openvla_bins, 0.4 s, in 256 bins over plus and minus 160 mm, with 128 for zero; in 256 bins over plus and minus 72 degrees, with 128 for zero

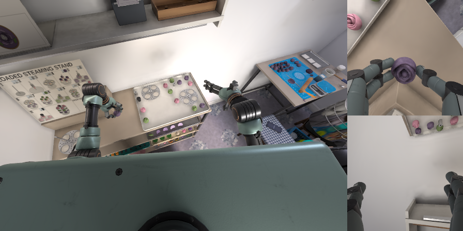R 237 -163 588, -7 -63 77, -100 7 -3, 126, tips 0 -75 146, 12 74 147, -12 74 147. L -373 -15 755, 0 44 90, -50 78 -38, 32, tips 0 25 145, 12 -25 146, -12 -25 146. Base. Camera 1658, 0 -43 -90

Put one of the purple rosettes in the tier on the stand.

127 128 127 128 128 128 255 128 128 128 128 128 128 128 128 128 128 128 128 128 128 128 36 128 128 128 128 128 128 128 128 128 145 171 148
